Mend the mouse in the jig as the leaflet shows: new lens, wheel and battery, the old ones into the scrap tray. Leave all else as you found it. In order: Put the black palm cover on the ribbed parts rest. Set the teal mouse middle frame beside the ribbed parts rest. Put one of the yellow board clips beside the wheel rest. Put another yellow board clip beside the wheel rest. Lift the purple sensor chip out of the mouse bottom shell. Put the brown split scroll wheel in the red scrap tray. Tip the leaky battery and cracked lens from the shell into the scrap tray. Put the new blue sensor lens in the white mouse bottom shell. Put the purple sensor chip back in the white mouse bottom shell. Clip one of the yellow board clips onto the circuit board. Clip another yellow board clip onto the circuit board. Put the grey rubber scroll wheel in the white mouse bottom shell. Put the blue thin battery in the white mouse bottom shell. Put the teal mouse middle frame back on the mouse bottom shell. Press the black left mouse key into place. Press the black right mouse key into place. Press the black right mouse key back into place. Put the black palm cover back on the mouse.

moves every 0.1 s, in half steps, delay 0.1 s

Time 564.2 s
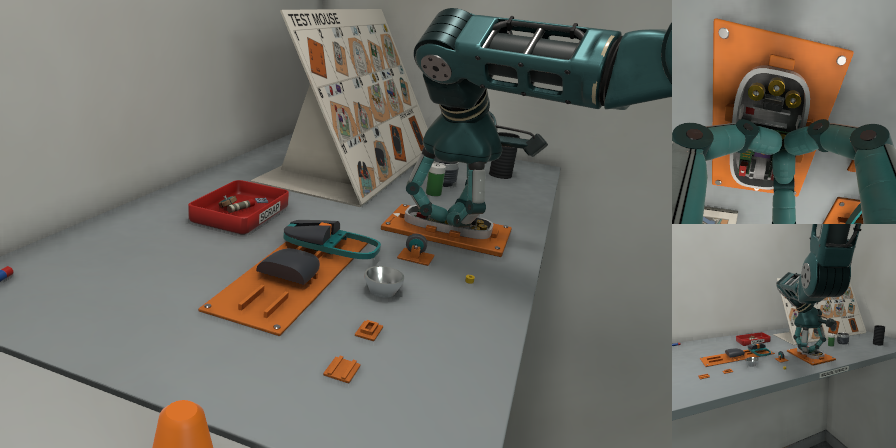C522 R542574441499600500436500423004t500489636i508505636m491505636e583508388

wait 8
R499506502
R500504500
R499502502
hold
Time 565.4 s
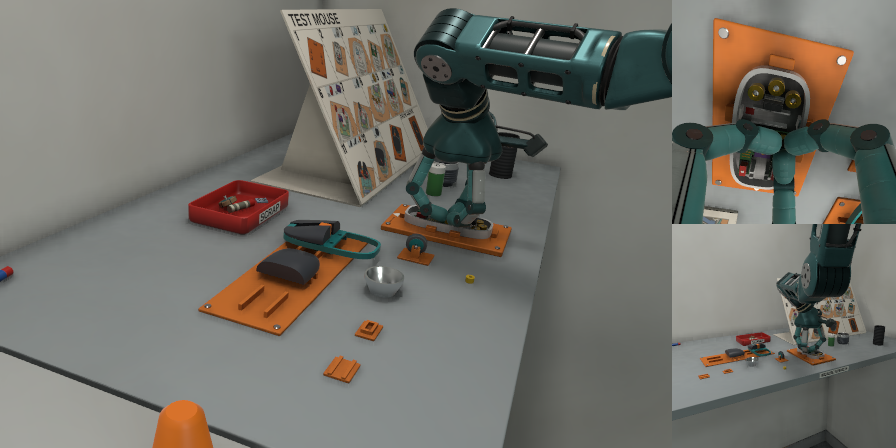C522 R542574441499600500436500423004t500489636i508505636m491505636e583508388

R500500500
R500498500
hold
R500498500
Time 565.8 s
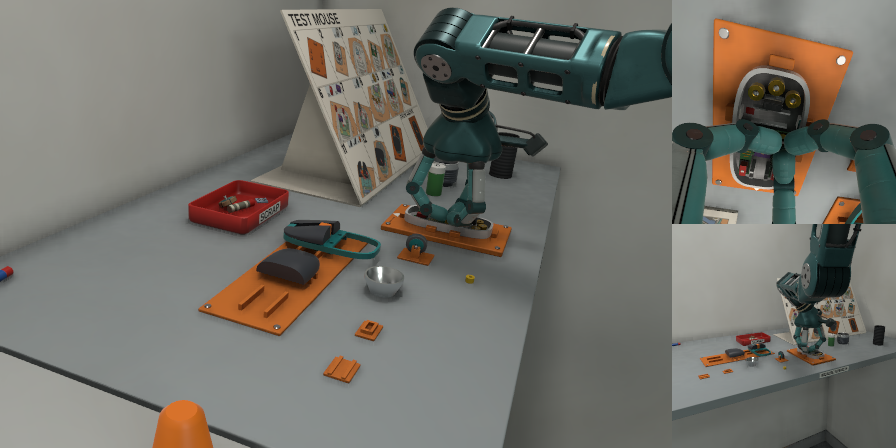C522 R542574441499600500436499423004t500489636i508505636m491505636e583508388

hold
hold
hold
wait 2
R500502500
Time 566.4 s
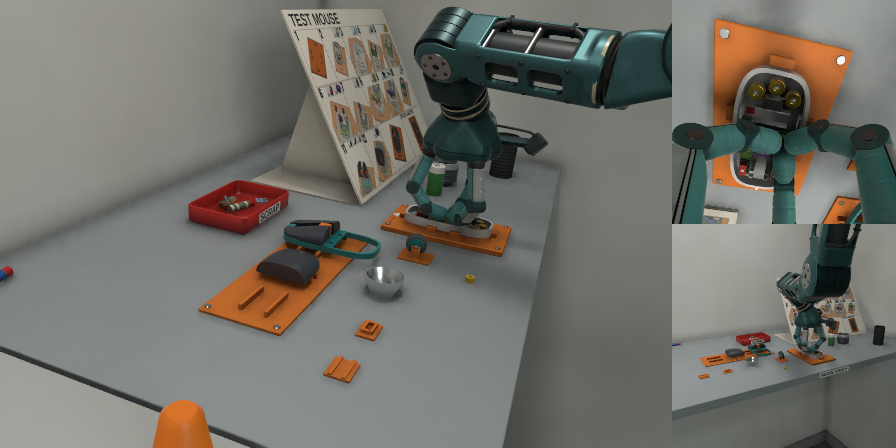C522 R542573441499600500436499423004t500489637i508505636m491505636e583508388

R499504502
hold
hold
hold
Rt500501500i498498498m503498498
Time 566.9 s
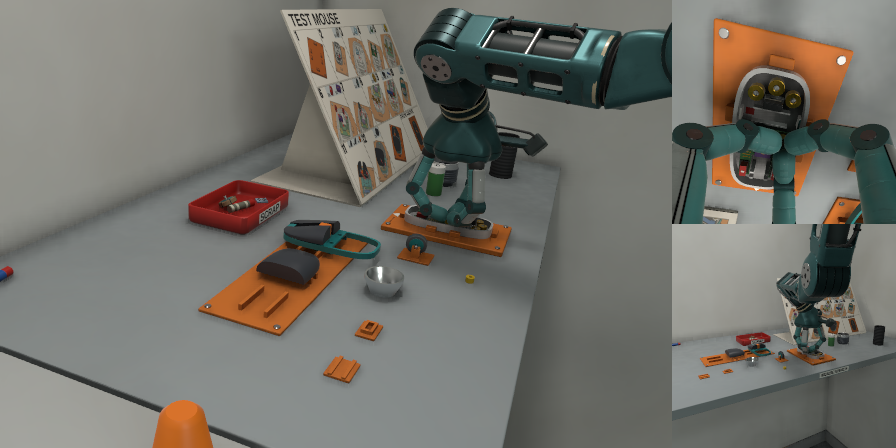C522 R542574441499600500436499423004t500489636i508505636m491505636e583508388

Rt500499500i499500500m501500500
Ri501500500m499501500
Rt500498500i502501500m498501500
R500502500t500497500i503501500m497502500
Rt500497500i503502500m497502500
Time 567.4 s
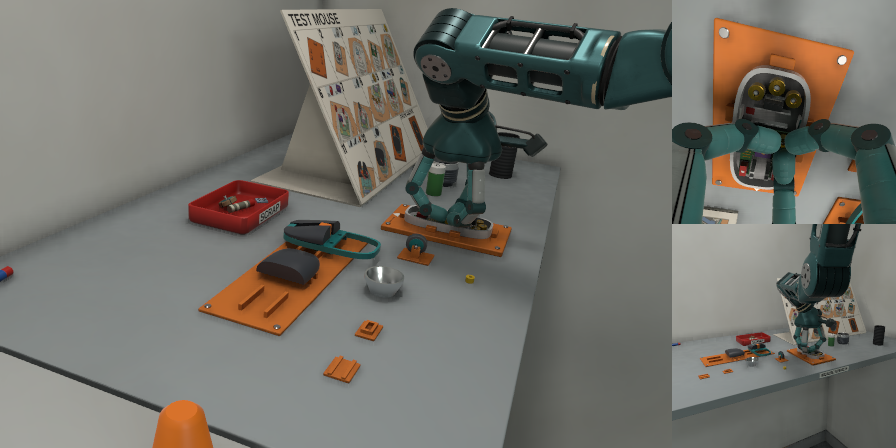C522 R542574441499600500436499423006t500488637i509505636m491505636e583508388

Rt500496500i505503500m495503500
hold
hold
hold
